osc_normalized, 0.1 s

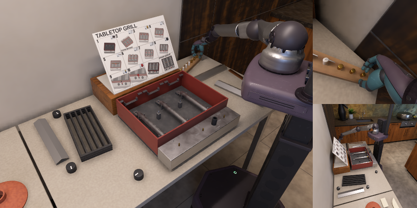R 566 -525 38, 0 1 -100, 97 -25 0, 29, tips 15 25 125, 24 69 125, 7 68 125, -10 40 66, -21 39 60. Base. Camera 57 907 833, 39 -67 -64, -86 -51 1

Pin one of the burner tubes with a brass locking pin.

[0.000, 0.000, 0.000, 0.000, 0.000, 0.000, 0.51, 0.001, 0.034, 0.000, 0.000, -0.024, 0.000, 0.000, -0.031, 0.000, 0.000, 0.000, 0.000, 0.000, 0.000, 0.000, 0.000, 0.000, 0.000]
